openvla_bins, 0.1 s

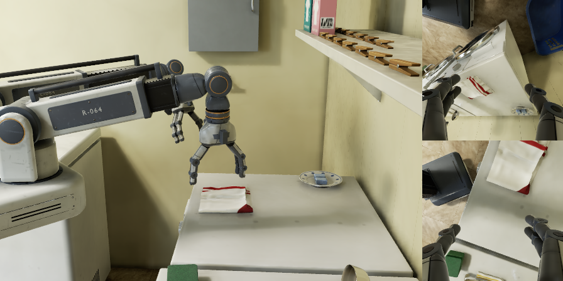R 16 87 1166, 0 93 37, 92 -14 36, 112, tips 0 -66 146, 12 64 147, -12 64 147. L -68 -15 1591, 28 95 -11, 63 -10 77, 112, tips 0 65 146, 12 -64 147, -12 -64 147. Camera 575, -1 -96 -28

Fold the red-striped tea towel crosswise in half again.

128 127 126 128 128 128 228 128 128 128 128 128 128 128 128 128 125 125 129 130 126 129 227 128 128 128 128 128 128 128 128 128
